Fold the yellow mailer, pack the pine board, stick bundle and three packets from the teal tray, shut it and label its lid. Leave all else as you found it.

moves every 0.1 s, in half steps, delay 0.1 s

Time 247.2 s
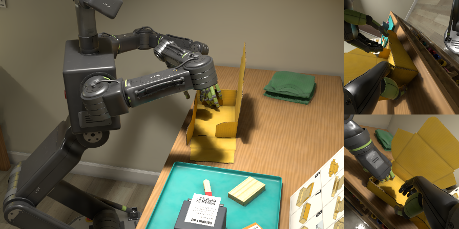C530 R518696623503600501600497498037t515521624i521573626m504573625r487573622l473575610e519640551 L538719649536593493513502599009t515463623i521439624m504439625r488398622l473440610e466675719

R489464467499480502500t500496500i500504500m500504500r500504500l500504500 L503490497510498525500t500501500l500501500
R490470462500478500500 L502488494510498522500e534478479
R489476461500480500500t500497500i500503500m500503500r500503500l500503500 L501488496511500518500
R489480464498484499500 L501490496511500515500
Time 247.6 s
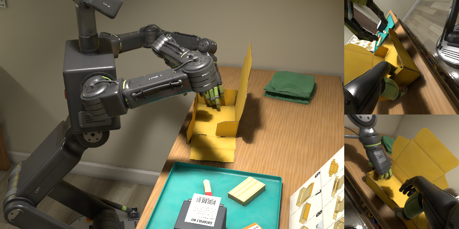C530 R516689615502600501599497514045t515517624i521577626m504577625r487577622l473580610e518637540 L538717649520598501512497599012t515466624i521439625m504439625r488398622l473441610e474671714

R489484470500486500500t500497500i500502500m500503500r500503500l500502500 L500492494510498513500t500499500i500499500m500498500r500498500l500498500
R491490471500488500500 L498494496509498511500t500502500i500496500m500496500r500496500l500495500
R492494475500490500500 L500494497508500507500t500506500i500493500m500492500r500493499l500490500
R495496485500494500500 L500496497505500504500t500514500i500486500m500489500r500492497l499485500
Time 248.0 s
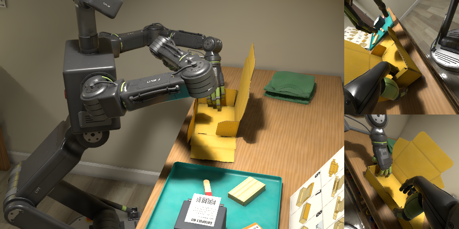C530 R515687609503600502597497524050t515514624i521579626m504580625r487580622l473581610e517637531 L538716649511599508512491599023t515470624i521433625m504433625r488393621l473433610e478669711

Lt500515500i500486500m500487500r500497499l500488500
Lt500514500m500490500r500503501l500492499
R500498500 Lt500504500i500500501m500493500r500507502
L498498499t500499500i500504500m500497500r500509501
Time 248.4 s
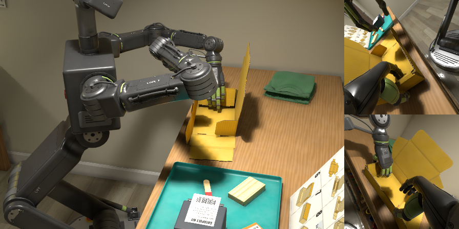C530 R515687609503600501597497524050t515514624i521579626m504580625r487580622l473581610e517637530 L538716649511599508512490599048t515484624i521422626m504420625r488395622l473423609e478669711

Li500505500m500502500r500508500
Lt500498500i500504499m500505500r500508500
Li500503500r500509500
Lr500510500
